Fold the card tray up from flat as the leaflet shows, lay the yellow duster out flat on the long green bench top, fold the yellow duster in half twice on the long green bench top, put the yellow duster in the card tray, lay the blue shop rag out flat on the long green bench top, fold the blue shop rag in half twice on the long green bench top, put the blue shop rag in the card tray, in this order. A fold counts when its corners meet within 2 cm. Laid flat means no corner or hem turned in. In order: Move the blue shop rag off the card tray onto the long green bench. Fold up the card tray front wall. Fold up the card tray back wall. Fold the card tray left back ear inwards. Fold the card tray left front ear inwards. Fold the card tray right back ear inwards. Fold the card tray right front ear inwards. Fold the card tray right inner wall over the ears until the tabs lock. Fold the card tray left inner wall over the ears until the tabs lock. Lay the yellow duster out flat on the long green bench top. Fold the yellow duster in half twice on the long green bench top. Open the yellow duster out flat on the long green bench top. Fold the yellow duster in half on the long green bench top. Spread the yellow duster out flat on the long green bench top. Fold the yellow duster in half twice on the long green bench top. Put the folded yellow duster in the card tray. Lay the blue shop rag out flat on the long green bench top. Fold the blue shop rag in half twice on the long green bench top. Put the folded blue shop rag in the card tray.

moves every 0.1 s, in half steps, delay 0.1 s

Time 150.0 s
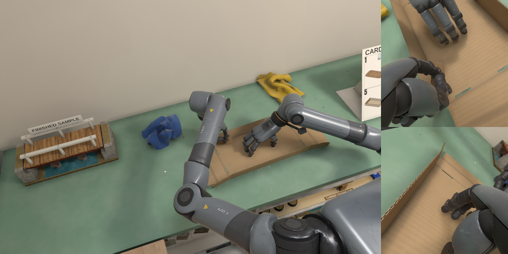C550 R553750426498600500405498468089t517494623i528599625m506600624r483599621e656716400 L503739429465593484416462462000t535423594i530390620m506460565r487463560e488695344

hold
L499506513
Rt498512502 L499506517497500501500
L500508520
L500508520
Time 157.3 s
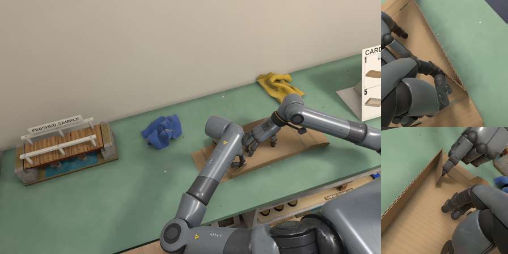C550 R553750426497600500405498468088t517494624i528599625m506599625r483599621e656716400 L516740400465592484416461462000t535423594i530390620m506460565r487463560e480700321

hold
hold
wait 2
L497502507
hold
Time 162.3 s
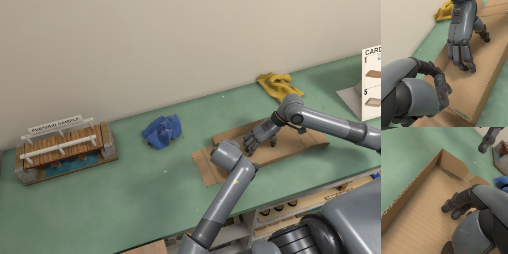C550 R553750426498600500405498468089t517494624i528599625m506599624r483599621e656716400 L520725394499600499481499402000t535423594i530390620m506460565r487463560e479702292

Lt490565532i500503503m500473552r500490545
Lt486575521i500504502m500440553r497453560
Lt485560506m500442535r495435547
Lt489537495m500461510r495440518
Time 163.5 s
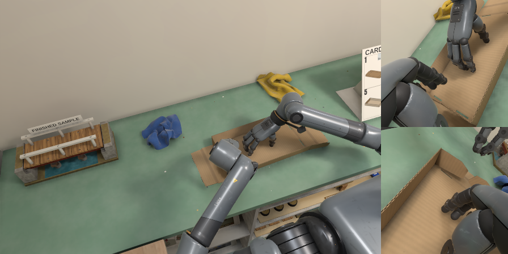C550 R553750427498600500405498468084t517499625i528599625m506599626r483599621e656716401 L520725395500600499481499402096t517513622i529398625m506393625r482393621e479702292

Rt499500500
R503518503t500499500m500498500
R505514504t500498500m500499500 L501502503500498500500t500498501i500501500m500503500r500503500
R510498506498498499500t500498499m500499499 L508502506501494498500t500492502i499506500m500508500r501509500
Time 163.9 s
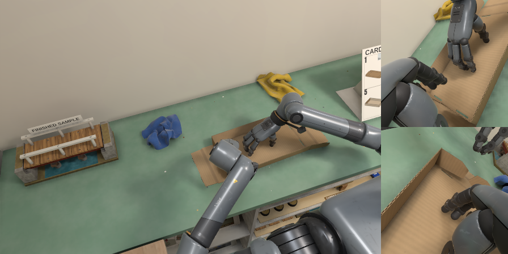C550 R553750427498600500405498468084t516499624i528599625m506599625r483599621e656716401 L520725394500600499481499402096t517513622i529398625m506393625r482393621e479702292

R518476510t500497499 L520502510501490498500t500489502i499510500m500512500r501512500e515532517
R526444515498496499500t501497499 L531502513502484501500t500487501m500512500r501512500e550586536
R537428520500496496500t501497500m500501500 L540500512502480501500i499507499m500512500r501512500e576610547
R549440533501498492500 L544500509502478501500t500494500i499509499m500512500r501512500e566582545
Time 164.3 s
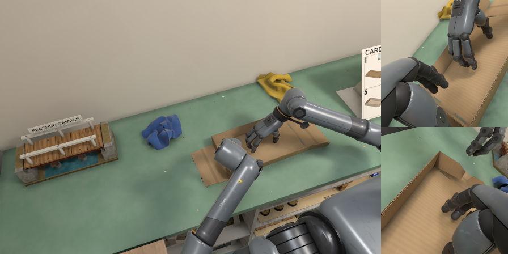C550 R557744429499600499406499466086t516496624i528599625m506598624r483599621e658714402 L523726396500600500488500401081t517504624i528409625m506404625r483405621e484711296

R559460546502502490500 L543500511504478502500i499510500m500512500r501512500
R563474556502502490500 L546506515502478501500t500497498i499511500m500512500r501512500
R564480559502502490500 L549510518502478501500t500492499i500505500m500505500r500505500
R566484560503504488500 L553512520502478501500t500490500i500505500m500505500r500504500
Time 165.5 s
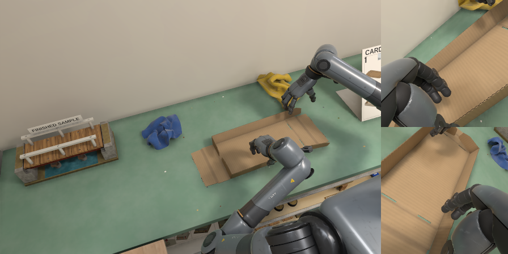C550 R597728465523597505407524471088t517494624i528599625m506599625r483599621e668695410 L553736406498600504532504405042t517483624i526425625m506424625r485424621e507729321

R542508556504502484500 L497552501
R534506544505502487500 L500538500
R524504531504502491500 L501526498
R513502516 L501514498
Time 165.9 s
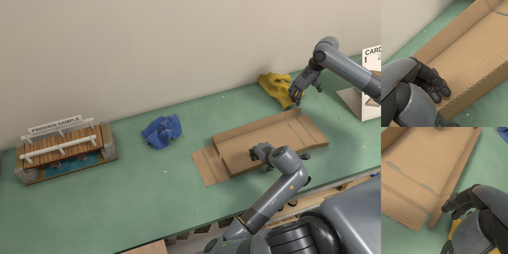C550 R607730477534594507410535474088t517494624i528599625m506599625r483599621e665691413 L554747406498600504533504406041t517482624i526425625m506424625r485424621e507730317

hold
hold
hold
hold
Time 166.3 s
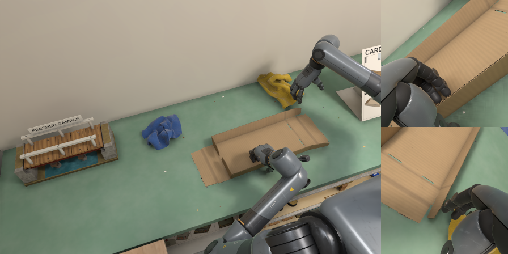C550 R609730479536593508411537474088t517494624i528599625m506599625r483599621e664690414 L554749406498600504533504406041t517482624i526425625m506424625r485424621e507730316

hold
L501498498
L502496496
L502496494
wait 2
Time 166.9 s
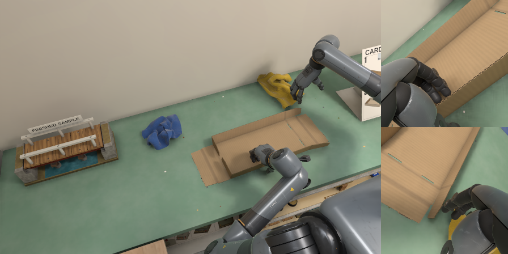C550 R609730479536593508411537474088t517494624i528599625m506599625r483599621e664690414 L554748405498600504532504406041t517482624i526425625m506424625r485424621e507730316

hold
Lt500496500i500504500m500504500r500504500
Lt500495500i499506500m500505500r500505500
Lt500495500m500505500r500505500
Lt500495500i499506500m500505500r500505500
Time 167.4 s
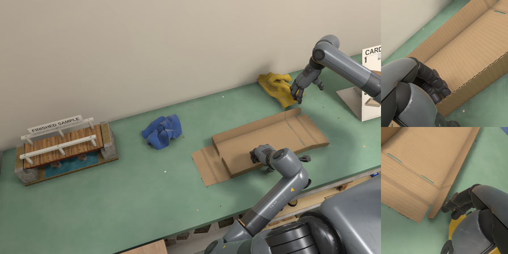C550 R609730479536593508411537474088t517494624i528599625m506599625r483599621e664690414 L554748405498600504533504406034t517479624i526429625m506428625r485428621e507730316

Lt500496500i499506500m500505500r500505500
Lt500496500i499506500m500505500r500505500
Lt500495500i499506500m500505500r500505500
Li499506500m500505500r500505500
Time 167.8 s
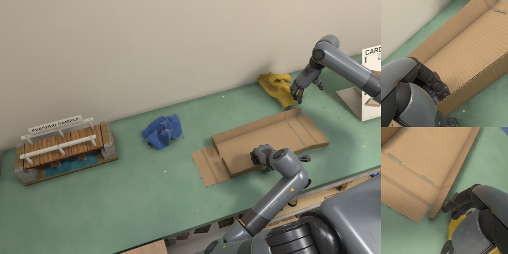C550 R609730479536593508411537474088t517494624i528599625m506599625r483599621e664690414 L554748405498600504533504406023t517474624i525436625m506434625r486434621e507730316

Lt500495500i499506500m500505500r500505500
Lt500495500i499506500m500505500r500505500
Lt500495500i499507500m500505500r500505500
Lt500495500i499507500m500505500r500505500
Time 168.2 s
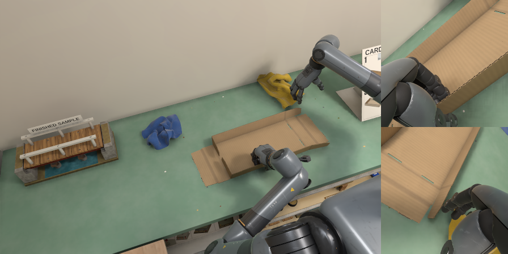C550 R609730479536593508411537474088t517494624i528599625m506599625r483599621e664690414 L554748405498600504533504406011t517468624i524443625m506440625r486440621e507730316

Lt500495500m500506500r500505500
Lt500495500i500503499m500506500r500505500
Lt500494500m500505500r500505500
Lt501489496i499509497m500502498r501508500
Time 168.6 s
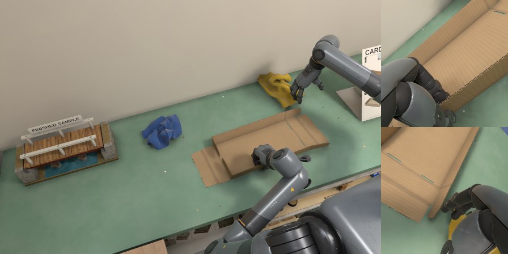C550 R609730479536593508411537474088t517494624i528599625m506599625r483599621e664690414 L554748405498600504533504406000t517464624i524448625m506446625r487446621e507730316

Lt503475488i499516493m500505496
Lt505463479i498523488m500508494
Lt506462479i498523488r501507497
Li498524487r501508496
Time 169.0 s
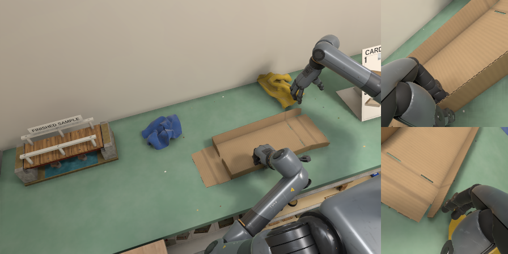C550 R609730479536593508411537474088t517494624i528599625m506599625r483599621e664690414 L554748405498600504532504406000t517462623i524450625m506449623r487450622e507730316

hold
Lm500507497
Rt501501500i500501499
Rt524515502i501507498m500506500r500502499
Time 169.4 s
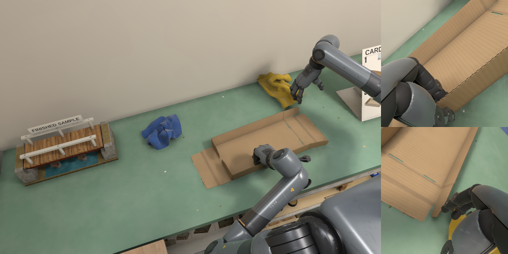C550 R609730479536593508411537474088t517494624i528599625m506599625r483599621e664690414 L554748405498600504532504405000t517462623i524450625m506449623r487451622e507730316

Rt551542492i503526488m500520498r499512497
Rt557569474i504536478m500535492r497527491
Rt531583456i504534476m500540483r496535484
Rt495572457m500533480r497527485
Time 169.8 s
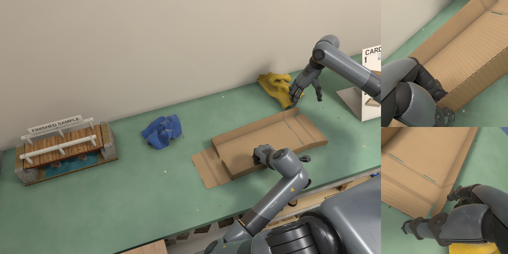C550 R609730479536593508411537474067t575544611i532628610m506626621r481618616e664690414 L554748405498600504532504405000t517462623i524450625m506449623r487451622e507730316

Ri501509491
Rt482519489i500502498m500504496r499508492
Rt491503501i499495505m500484512r500501498
Rt493492511i498485513m500433521r503467517
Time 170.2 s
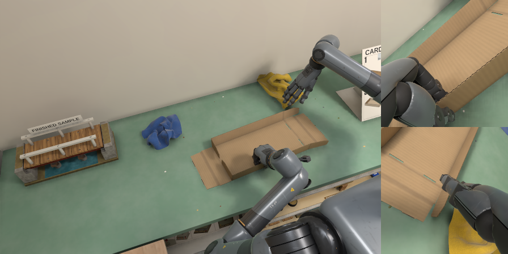C550 R609730479536593508411537474028t562601575i533641599m506649605r479640602e664690414 L554748405498600504532504405000t517462623i524450625m506449623r487451622e507730315

Rt488484516i498479517m500398489r508415507
Rt479480516i498481514m500410454r508402466
Rt481484511i499487507m500454441r505434440
Rt487494501i499489505
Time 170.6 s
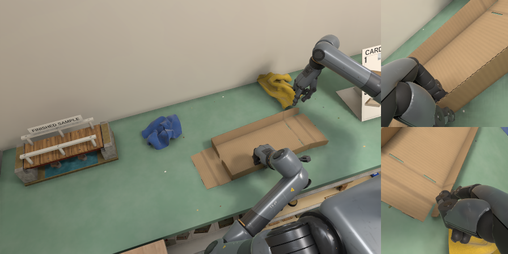C550 R609730479536593508411537474000t545584592i531620616m506542589r487544594e664690414 L554748405498600504532504406000t517462623i524450625m506449623r487451622e507730315

Rt494495501i499492503m500500487
Rm500501496
R499500502t499498501
R497502507501498498500t499499501
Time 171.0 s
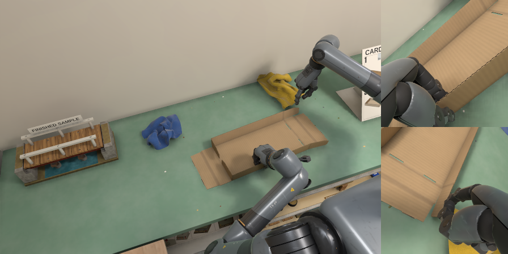C550 R609730479536593508411537474000t536578594i530610620m506540565r487537560e664690414 L554748405498600504532504406000t517462623i524450625m506449623r487451622e507730316

R491506516501496498500 Lt507464480m500506497r501508496
R488510523500496500500
R487512525500496500500
R490522518500496500500
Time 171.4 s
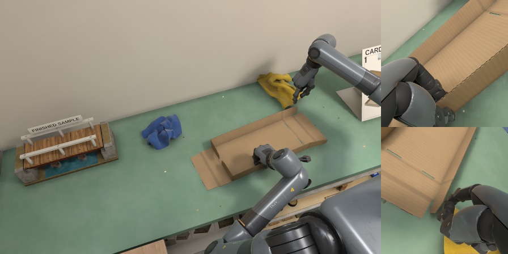C550 R607732483536593509411537472000t535577594i530610620m506541565r487537560e660689415 L554748405498600504532504406000t517462623i524449625m506450623r487451621e507730316

R496530509
R499534502
R501536498
R504534495
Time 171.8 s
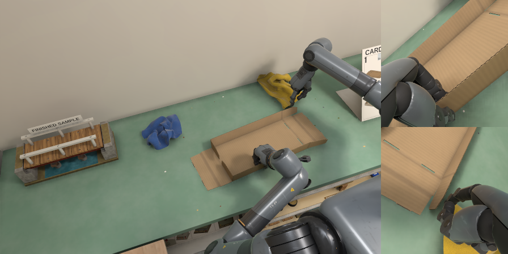C550 R606738485536593509412537471000t535577594i530610620m506541565r487537560e656690416 L554748405498600504532504406000t517462623i524449625m506450623r487451621e507730315

R506528490
R512516481
R518506473
R517498468
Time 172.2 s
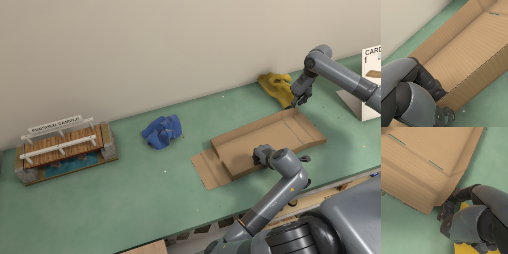C550 R608743482536593510412537471000t535577594i530610620m506541565r487537560e659693414 L554748405498600504532504406000t517462623i524449625m506450623r487451621e507730315

R512494466
R506492466
R501492466
R497492466
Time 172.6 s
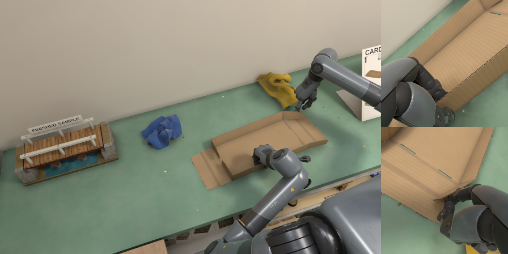C550 R610742475536593510412537471000t535577594i530610620m506541565r487537560e667696411 L554748405498600504532504405000t517462623i524449625m506450623r487451621e507730315

R491492468i500500501
R485494468
R481496468
R477496471i500501500
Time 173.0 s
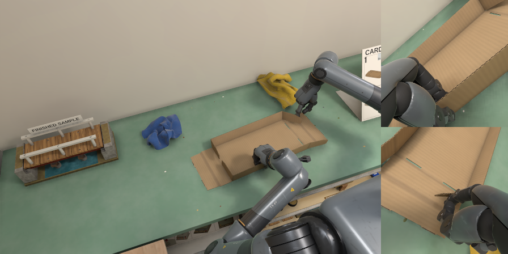C550 R608741468536593510412537471000t535577594i530610621m506541565r487537560e671697408 L554748405498600504532504405000t517462623i524449625m506450623r487451621e507730315

R475496477
R471498481i500500499
R468500484
R466500488 Lm500505497r501508495
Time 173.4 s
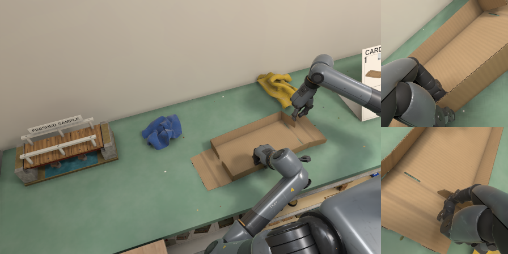C550 R602740463536593509412537471000t535577594i530610621m506541565r487537560e670699408 L554748405498600504532504406000t517462623i524449625m506450623r487452621e507730315

R464500492
R465502496
R465504501
R465504507
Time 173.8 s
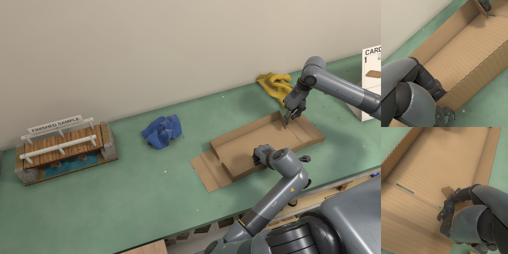C550 R595741462536593509412537471000t535577594i530610620m506541565r487537560e665699409 L554748405498600504533504406000t517461623i524449625m506450623r487452620e507730315

R467506512 Li498526487m500505498r500506497
R472506515
R479504515
R486502514
